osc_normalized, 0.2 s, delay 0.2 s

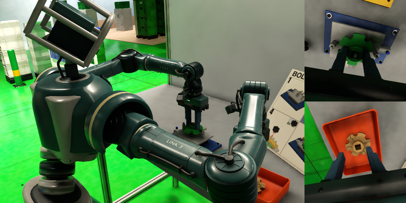R 337 -420 93, 0 0 -100, 100 0 0, 47. L 407 -143 87, 0 -1 -100, -1 100 -1, 33. Base. Camera -275 -760 555, 58 73 -37, 76 -64 -6

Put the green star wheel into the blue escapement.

[0.000, 0.000, 0.000, 0.000, 0.000, 0.000, 0.15, 0.001, -0.001, -0.016, 0.012, 0.001, -0.014, 1.00, 0.000, 0.000, 0.000]
